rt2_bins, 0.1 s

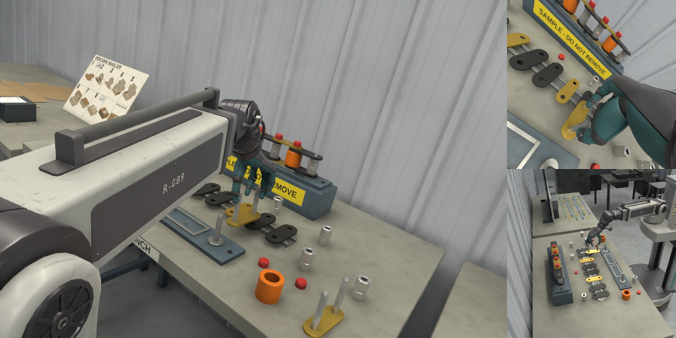R 617 229 958, 0 -2 -100, 99 15 0, 57, tips 14 11 123, 21 64 121, 4 102 122, -12 79 120, -28 80 107. Base. Camera 15 -267 1311, 73 59 -35, 68 -71 21

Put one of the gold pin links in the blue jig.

0 122 140 128 129 128 150 140 128 128 128 128 128 128 128 128 128 128 128 128 128 128 128 128 128 128
